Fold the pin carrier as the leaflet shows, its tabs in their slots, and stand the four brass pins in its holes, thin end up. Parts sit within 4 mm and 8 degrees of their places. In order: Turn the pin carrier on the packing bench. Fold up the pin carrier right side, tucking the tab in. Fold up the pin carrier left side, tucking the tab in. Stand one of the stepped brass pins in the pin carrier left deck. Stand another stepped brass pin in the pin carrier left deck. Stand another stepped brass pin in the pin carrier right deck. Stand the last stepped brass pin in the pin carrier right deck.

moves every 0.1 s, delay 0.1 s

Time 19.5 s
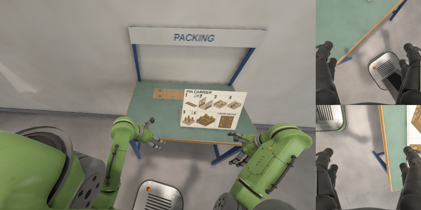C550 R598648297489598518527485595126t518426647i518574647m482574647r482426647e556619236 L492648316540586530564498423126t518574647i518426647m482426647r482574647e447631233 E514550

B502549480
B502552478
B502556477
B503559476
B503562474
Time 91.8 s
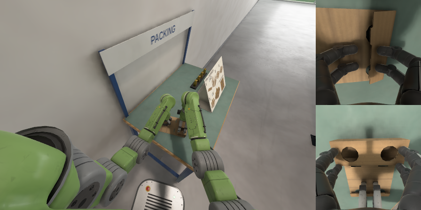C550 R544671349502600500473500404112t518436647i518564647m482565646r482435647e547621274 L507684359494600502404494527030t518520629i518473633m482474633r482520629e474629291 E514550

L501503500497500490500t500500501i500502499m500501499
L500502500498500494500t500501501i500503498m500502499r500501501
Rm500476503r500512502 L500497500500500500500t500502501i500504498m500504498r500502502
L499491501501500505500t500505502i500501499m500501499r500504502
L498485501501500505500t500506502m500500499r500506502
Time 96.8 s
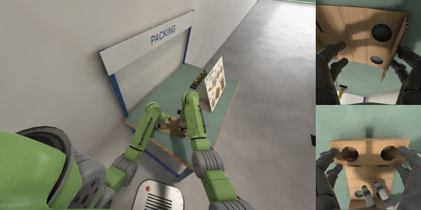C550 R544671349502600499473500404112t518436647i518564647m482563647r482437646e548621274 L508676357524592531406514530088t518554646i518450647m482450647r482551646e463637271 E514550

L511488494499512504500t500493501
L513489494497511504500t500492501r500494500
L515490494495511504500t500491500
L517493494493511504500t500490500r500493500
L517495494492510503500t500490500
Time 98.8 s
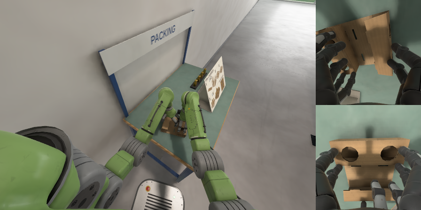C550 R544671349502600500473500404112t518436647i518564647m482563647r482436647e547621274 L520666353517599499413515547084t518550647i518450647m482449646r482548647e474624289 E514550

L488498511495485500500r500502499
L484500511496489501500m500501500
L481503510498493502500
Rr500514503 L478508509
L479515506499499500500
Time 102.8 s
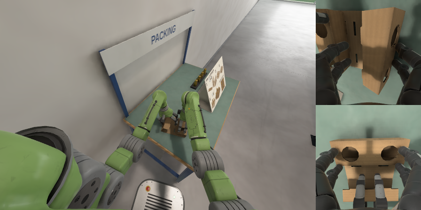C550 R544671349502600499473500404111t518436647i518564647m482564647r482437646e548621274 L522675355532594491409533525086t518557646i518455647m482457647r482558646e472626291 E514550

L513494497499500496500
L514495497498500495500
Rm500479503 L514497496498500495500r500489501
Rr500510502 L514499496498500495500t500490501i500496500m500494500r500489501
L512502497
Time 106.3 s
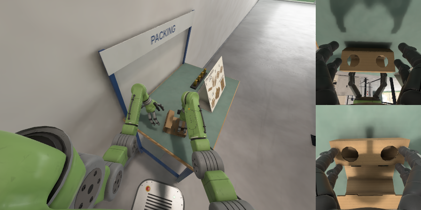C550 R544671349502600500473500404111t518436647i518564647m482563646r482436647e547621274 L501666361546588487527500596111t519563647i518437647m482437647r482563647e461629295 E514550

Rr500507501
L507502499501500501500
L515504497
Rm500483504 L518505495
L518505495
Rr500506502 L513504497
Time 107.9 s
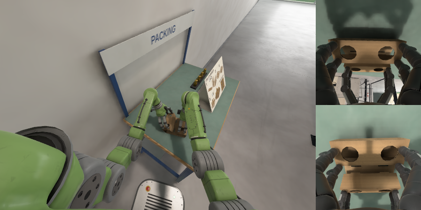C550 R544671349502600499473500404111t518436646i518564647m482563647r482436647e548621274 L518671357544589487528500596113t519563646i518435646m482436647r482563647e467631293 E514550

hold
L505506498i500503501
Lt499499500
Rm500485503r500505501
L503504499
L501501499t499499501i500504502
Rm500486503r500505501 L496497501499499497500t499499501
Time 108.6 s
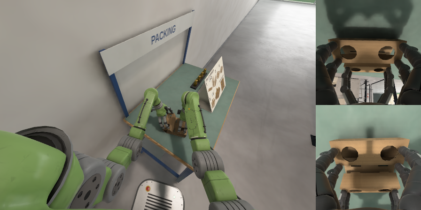C550 R544671349502600500473500404111t518436647i518564647m482563647r482436647e548621274 L518671357544589487528500596113t519564646i518435646m482437647r482564647e467631293 E514550

L491493503499500494500t499499501i500504501
Rr500505501 L486493504498500492500t500499500i500501500e490502501
L484495505497500490500t501500500i500499499e488503502
L483497505497500490500i500498499e488501503
Rr500504501 L484499505498500492500e489500502
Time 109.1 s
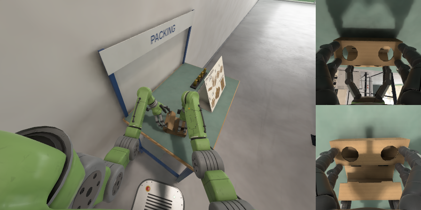C550 R544671349502600499473500404111t518436647i518564647m482563647r482437647e547621274 L511667358556582485527500596108t518563647i518438647m482437647r482564647e462631294 E514550

L488501504498500495500e492500502
L492502503499500497500i500499500e495500502
Rr500504501 L495502502e497500500
Le499500500
Rm500486502
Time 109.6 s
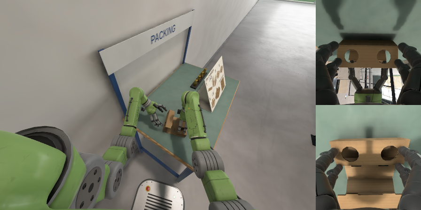C550 R544671349502600499473500404111t518436647i518564647m482564647r482437647e547621274 L506667359562577483527499596110t519563647i518437647m482437647r482564647e459631294 E514550

hold
Rr500503501
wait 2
L501500500
hold
Rm500486503
Rr500503502
hold
L501501500
L503502500499500499500
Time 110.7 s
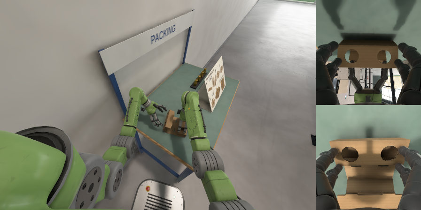C550 R544671349502600500473500404111t518436647i518564647m482563646r482436647e547621274 L506667359561577483527499596111t519563647i518436647m482437647r482564647e459631294 E514550

L505504500
Rm500487504 L506505500
L507505499
L508505498
Rr500502501 L508506498
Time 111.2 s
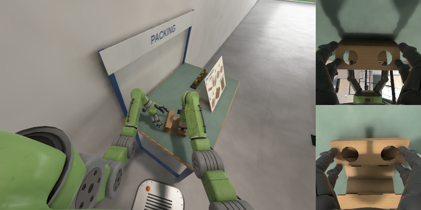C550 R544671349502600500473500404111t518436647i518564647m482564647r482437647e547621274 L509670358562576482527500596111t519563647i518436647m482437647r482564647e460632294 E514550

L508507498
Rm500487503 L507507499
L507507499
L507506499500500501500
Rr500501500 L508503498501500505500
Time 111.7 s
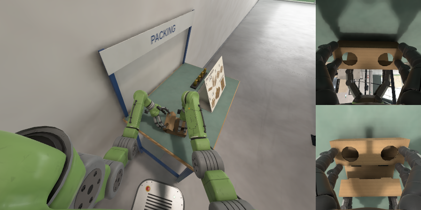C550 R544671349502600500473500404111t518436647i518564647m482563647r482437647e547621274 L513673358562576483527500596111t519563647i518436647m482436647r482564647e462633293 E514550

Rm500488502 L509500497502500508500
L511498497502500509500
L511498497502500509500t499500500r500499500
L509500498502500507500
L507501498501500504500
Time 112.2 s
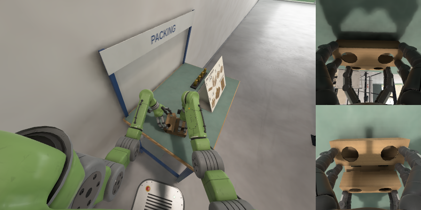C550 R544671349502600499473500404112t518436647i518564647m482563647r482436646e548621274 L517672357551585486527500596111t519563647i518436646m482436647r482564647e466632293 E514550

hold
hold
Rr500501501 Lt499500499
hold
hold
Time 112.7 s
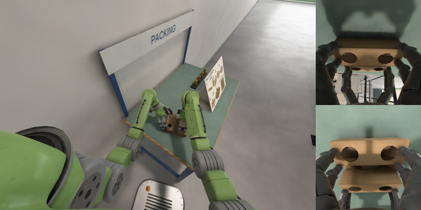C550 R544671349502600499473500404112t518436647i518564647m482563647r482436646e548621274 L517672356549586486527500596111t518564646i518436646m482436647r482563646e466632293 E514550

Rm500489503 L504503499500500501500
L505503499
L506503499500500502500t500500501i500501501
L506503498500500502500
L505503498i500502501
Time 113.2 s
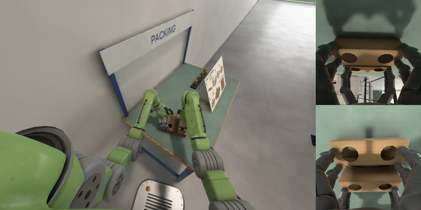C550 R544671349502600499473500404112t518436647i518564647m482563647r482436646e548621274 L519672356546588487527500596112t518564646i518436647m482436647r482564646e467632292 E514550

Rr500501501 L504503499500500501500
hold
Lt499499500
Li500502500
hold
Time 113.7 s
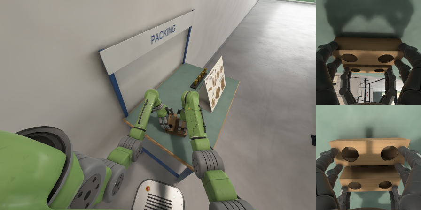C550 R544671349502600499473500404112t518436647i518564647m482563647r482437647e548621274 L519672356545588487527500596112t518564646i518436647m482437647r482564646e467632292 E514550

Rm500490502r500500501 Lt500498501r500499501
L503502499
L503503499
Rm500490503 L503505500
L503506500i500502501
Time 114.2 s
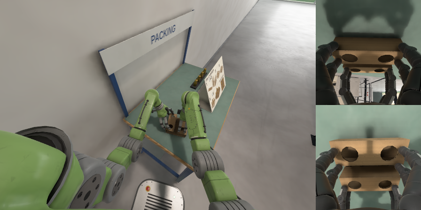C550 R544671349502600500473500404112t518436647i518564647m482563646r482436647e548621274 L520673356545588487527500596111t519563647i518436646m482436647r482563647e468632292 E514550

L503505499t499499500r500499500
Rm500491503 L504505499
L505505499
L506506498i500503501
L507507498t499500500
L507508498
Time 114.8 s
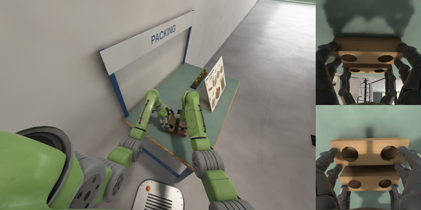C550 R544671349502600499473500404112t518436647i518564647m482563647r482436647e548621274 L520673356545588487527500596111t519563647i518436647m482436646r482563647e468632293 E514550

Rm500492502
L506507497i500504501m500502501
L506503498
L505500498i500504501m500502501
L505499499t499500499
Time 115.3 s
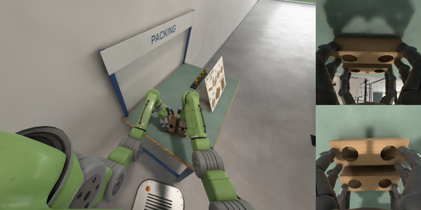C550 R544671349502600499473500404112t518436647i518564647m482563647r482437647e548621274 L520673356545588487528500596111t519563647i518436647m482436647r482564647e468632292 E514550

Rm500492502 L504498499r500499500
Rr500499500 Lt498500500
L505498500m500501500
hold
Lt498499500m500500499
L503498500i500502500m500499499r500501500
L500498501
R501513496r500498500 L498496502
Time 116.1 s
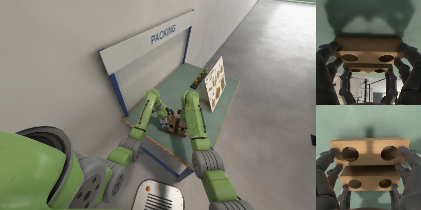C550 R544671349502600500473500404112t518436647i518564647m482564646r482437647e548621274 L520672355545588487527500596110t518564646i518438647m482438646r482563647e468632292 E514550

R501509497 L497494501i500500499m500499500
R502505497 L497494501500500501500t500499501i500499500r500499500
R505499496m500493502 L496493501501500505500t501500501i500498500
R510495495t500502500i500497501m500495501r500503501 L495493501503500509500t502499500i500499500m500501500r500498500
R516494495501500500500t500507501i500490502m500492501r500511502 L494495500504500513500
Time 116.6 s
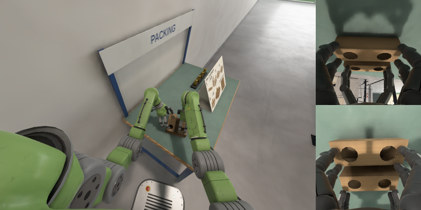C550 R545670347503600498473499404111t518436647i518564647m482559648r482435647e548620271 L517669355541590488527500596109t517563647i518438647m482436646r482563647e468630291 E514550

R519494493t500513501i500481502m500486500r500520502 L493496500504500514500t501499500i500502501m500503501r500498501
R522496492501500501500t500500499i500501499m500504498r500499499 L492497500504500514500t500494501i500509502m500510502r500491502
R522499493500500501500t500498499i500502499m500504499r500497499 L492497501504500514500t500499500i500502500m500503500r500498500
R521501494500500501500i500509498m500510498r500492498 L492498502503500514500t500493501i500511501m500511501r500489501
R518504495i500503499 L493501502503500513500t500502499i500498499m500499499r500502499
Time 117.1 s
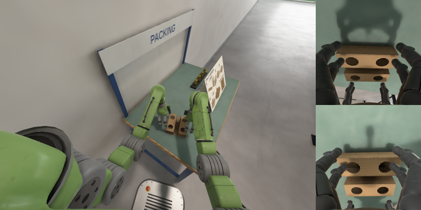C550 R555668344501600500473500404100t518441647i518557647m482556647r482442647e552621269 L512668357517598495527500596100t519559647i518443648m482443647r482557648e472627292 E514550

R513508496 L494504501504501512500t500496500i500506500m500507500r500494500
R507514497500500500500m500501500 L495510500503501510500t500503499i500495499m500494499r500505499
R503519498 L497517499r500504499
R499520499 L500522498
R495518500 L503522498t500501500
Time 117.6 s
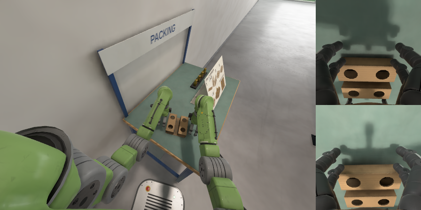C550 R560676343500600499473500404102t518441647i518559647m482560646r482441646e553625267 L509674357500600499527501596101t519559647i518442647m482442647r482558647e474630291 E514550

R493514501 L505517498m500499500
R494508500 L505510497
R494503500 L506505496
R492501501 L508502496
R490500501 L510501496
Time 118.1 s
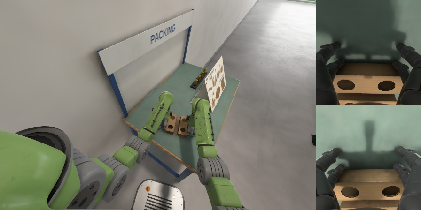C550 R558681344501600500473500404102t518441647i518559647m482560647r482440646e552626267 L511680357500600499527501596103t519560647i518441647m482440647r482560646e475631290 E514550

R488500502 L511501496
R488500502 L512501495
R489500501
R491500500 L508501496500500500500
R495500499 L504501498
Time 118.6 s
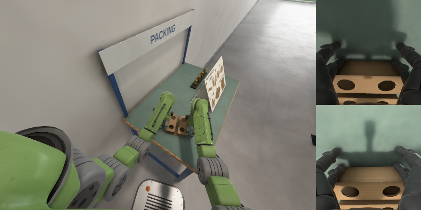C550 R557681345501600500473500404102t518441647i518559647m482560646r482441646e552626268 L513680357500600499527501596103t519560647i518441647m482440647r482560646e475631291 E514550

R500500498m500499500 L500500499
R505498497 L494498500m500501500
R509491496 L490492501
R509481496 L490481501
R507474497 L493473501
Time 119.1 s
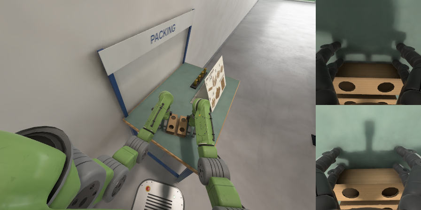C550 R559678343500600500473500404102t518441647i518559647m482559646r482440646e553625266 L510678357501600499527501596103t519560647i518441647m482441647r482559646e474630290 E514550

R504470498 L496471500e502492506
R502475498 L497476500e502494506
R500488499
L499497500
hold
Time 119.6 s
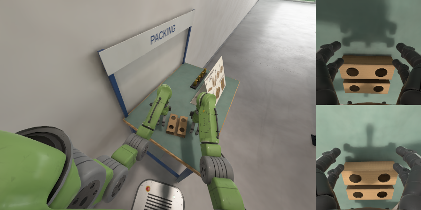C550 R561668343501600500473500404102t518440647i518559647m482559646r482440646e554621267 L508668358501600500527500596103t519560647i518441647m482441646r482559646e475628292 E514550

hold
hold
R500499498
R500498497 L499498497
hold
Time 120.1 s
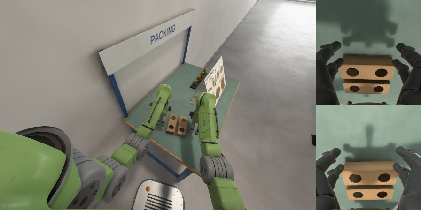C550 R561668342501600500473500404102t518440647i518559647m482559646r482440646e553621267 L508668357500600499527501596103t519560647i518441647m482441646r482559646e474628292 E514550

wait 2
Ri500501500m500501500
Rt500497501i500503501m500503501r500497501
Rt500492501i500508501m500508501r500492501
Rt500491500i500512500m500512500r500488500
Rt500492500i500511500m500511500r500489500
Rt500493499i500507499m500507499
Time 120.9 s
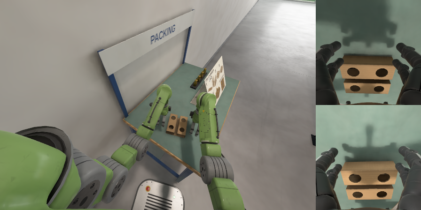C550 R561668342501600500473500404121t518432647i518569647m482569647r482431647e553621267 L508668357500600499527501596103t519560647i518441647m482441646r482559646e474628292 E514550

hold
hold
Rt500499500
R500497499 L500497499
R500490499 L500491499
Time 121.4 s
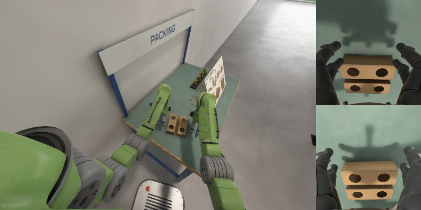C550 R561668342501600500473500404126t518426647i518574647m482574646r482426647e553621267 L508668357500600499527501596103t519560647i518441647m482441646r482559646e474628292 E514550

R500482498500502500500t500501500i500499500m500499500r500501500 L498483498
R500474498502506500500 L494474497502500500500
R501471498503511500500t500504500i500496500m500496500r500504500 L487469495504500499500
R503474498505517499500t500505501i500492502m500492502r500507502 L476471491508499498500
R505478499506522499500t500500499i500499500m500499500r500499499 L466476487511499497500
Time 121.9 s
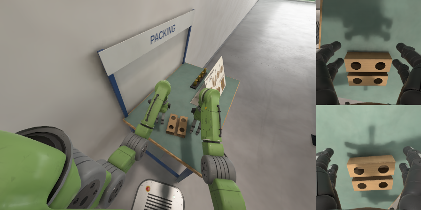C550 R562656342501600503461503408126t518429647i518571647m482571647r482429647e553617266 L504656356502600504527495596103t519560647i518441647m482441646r482559646e471624288 E514550

R508480498506524500500t500503500i500497500m500497500r500503499 L459480486512500497500
R510481498507523501500t500503499i500498499m500497499 L456483486511500497500
R510483499507523502500t500504500 L455484486511499498500
R511483499507523502500t500504500i500496500m500496500r500504500e502498495 L455484486511499498500
R511482499507523502500t500504500i500496500m500496500r500505500 L455485486511500498500
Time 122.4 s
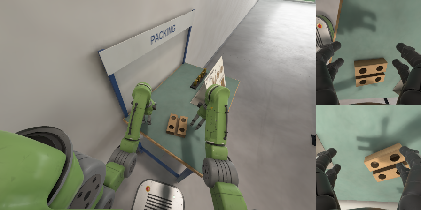C550 R567646342504599516425513435116t518434647i518566647m482565647r482433647e555618264 L482645350508596527525472593103t519560647i518441647m482441646r482559646e459632272 E514550

R511482498507523503500i500496500m500495500r500505500 L455485485511500498500
R510482499507522503500t500503500i500496500m500495500r500505500 L455484485511499498500
R510482499508522503500t500506500i500496500m500495500r500504500e502498496 L455485485511499498500
R511482499508522504500t500503500i500496500m500495500r500505500 L455485486511499498500
R511482498508522505500t500505500i500496500m500495500r500505500 L455485486512500497500
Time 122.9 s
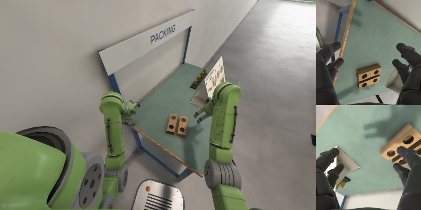C550 R573635343507596527404514475103t518441647i518560647m482558647r482440647e557617262 L458635343513587547522451584103t519560647i518441647m482441646r482559646e453637260 E514550

R510482498508521506500t500502500i500496500m500495500r500505500 L455485485512500497500
R510483498508521506500t500506500i500496500m500495500r500505500 L456485486511499498500
R510483499508520506500t500502500i500496500m500495500r500505500e503498498 L459485487510499498500
R509486499507517506500t500503500i500496500m500496500r500505500 L464487488509499498500
R506489499505512504500t500502500i500495500m500497500r500504500 L473490491507499499500
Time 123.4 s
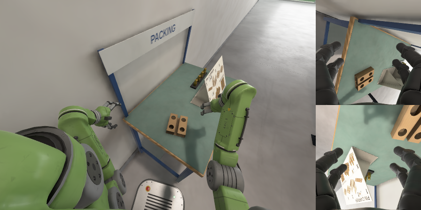C550 R579627343509592538401504515092t518446647i518554647m482551647r482447647e558618261 L434627336517574564518433572103t519560647i518441647m482441646r482559646e452639256 E514550

R503493499503508502500t500503500r500503500 L484494494504500499500
R502497499t500504500i500497500 L493497497502500500500
Rt500501500i500498500m500498500r500502500
Rt500507500i500488500m500488500r500512500
Rt500502500i500499500m500499500r500501500
